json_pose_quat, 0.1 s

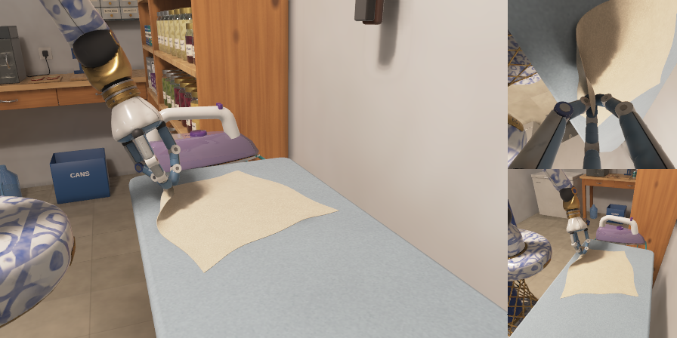R 388 95 934, 34 -31 -89, 68 -58 46, 0, tips 0 -3 148, 6 7 149, -8 4 147. Camera 313 -623 1195, 30 90 -33, 95 -32 -3
{"arm": {"position": [0.388, 0.095, 0.934], "rotation": [0.216, 0.883, 0.406, 0.091], "gripper": 0.000, "thumb": [0.000, -0.003, 0.148], "index": [0.006, 0.007, 0.149], "middle": [-0.008, 0.004, 0.147]}}

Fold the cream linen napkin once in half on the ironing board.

{"arm": {"position": [0.407, 0.084, 0.936], "rotation": [0.148, 0.883, 0.441, 0.068], "gripper": 0.001, "thumb": [0.000, 0.008, 0.141], "index": [-0.009, -0.005, 0.139], "middle": [0.005, -0.003, 0.140]}}
